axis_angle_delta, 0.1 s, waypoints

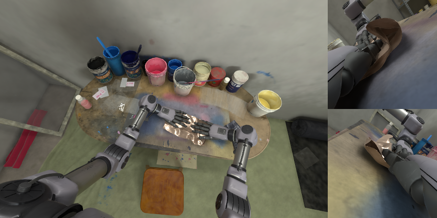R 491 -120 467, -3 36 -93, -8 93 36, 29, tips 54 105 74, 30 143 97, 5 153 102, -20 145 98, -44 122 86. L 490 87 455, 4 -41 -91, -8 91 -41, 29, tips 55 -105 74, 30 -143 97, 5 -154 102, -20 -145 97, -44 -122 85. Base. Camera 216 26 1248, 39 18 -91, 42 -91 0

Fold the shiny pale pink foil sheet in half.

right position: -1.7 0.0 -0.4; rotation: -0.44 -0.41 0.80 0.3; gripper: 2.9; thumb: 0.1 -0.1 0.0; index: -0.1 -0.1 0.1; middle: 0.0 0.0 0.1; ring: 0.0 0.0 0.0; little: 0.0 0.1 -0.1
left position: -0.3 0.2 -0.7; rotation: 0.87 0.21 0.44 2.9; gripper: 1.4; thumb: 0.1 0.1 0.1; index: -0.1 0.5 0.5; middle: 0.0 1.1 1.1; ring: 0.0 0.0 0.0; little: 0.0 0.1 0.1
base: 0.0 0.0 0.0
